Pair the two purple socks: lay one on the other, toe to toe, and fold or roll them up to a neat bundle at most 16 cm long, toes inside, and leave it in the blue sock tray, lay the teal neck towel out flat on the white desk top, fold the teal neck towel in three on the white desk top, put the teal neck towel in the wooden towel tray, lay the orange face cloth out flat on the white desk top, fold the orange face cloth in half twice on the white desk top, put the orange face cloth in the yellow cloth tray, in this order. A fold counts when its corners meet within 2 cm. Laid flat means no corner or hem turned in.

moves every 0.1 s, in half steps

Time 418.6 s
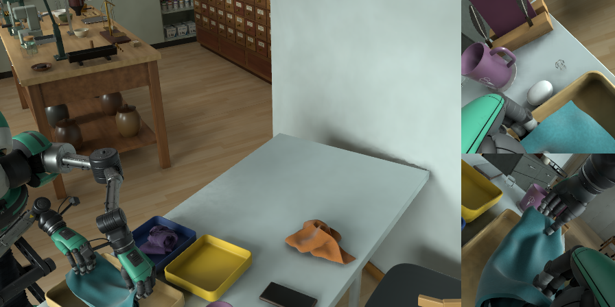C528 R378747539520597485578475442008t515539622i521561625m504562625r487557622l473558609e303718489 L419747508483598513422479559006t515461623i521440625m504439625r487445622l472444610e388695600

R492526494e490506493 L494526495
R495530493 L493530497
R496530494502500501500 L495530497498500499500
R497528496 L496528498
R497526496 L500526500
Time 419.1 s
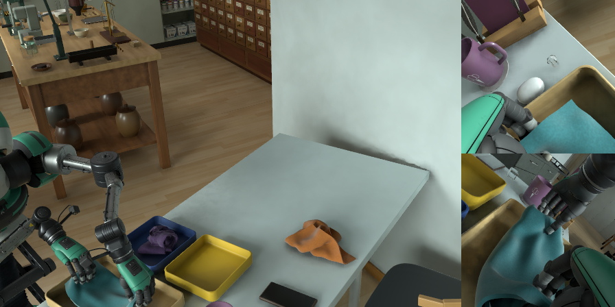C528 R377754537520597486578476442008t515539622i521561625m504562625r487557622l473558609e300721487 L417753507484598512422480559006t515461623i521440625m504439625r487445622l472444610e388698600

R498522499 L499524502498500499500e500504500
R499520502501500503500 L500520500499500497500
R498518504 L501518503
R500520504 L499520502
R503518504 L502518505498500499500
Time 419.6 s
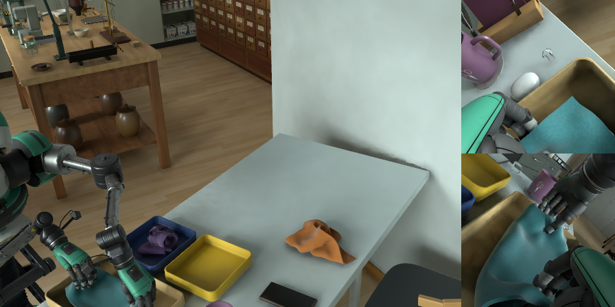C528 R377760538518597486578477442008t515539622i521561625m504562625r487557622l473558609e299723488 L418759507485598511421481559006t515461623i521440625m504439625r487445622l472444610e388700600

R504516506 L503516504
R503516508502500501500 L504516506
R505514509 L505514504
R505514509 L505512507
R506512510 L507510508
